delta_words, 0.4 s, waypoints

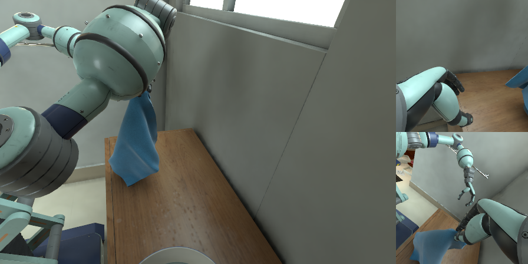R -139 218 533, 0 100 0, -45 0 89, 0, tips 19 38 126, 21 55 127, 3 50 127, -12 42 119. L -266 372 808, 22 77 -60, -93 -2 -37, 52, tips 15 -13 125, 21 -80 126, 4 -80 125, -12 -81 122. Camera 548, 6 53 84, 99 -11 0

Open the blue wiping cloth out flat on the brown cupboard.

R right 0t502543476i497473486m503485491r500500500 L close 1t501500500m500500500r500500500
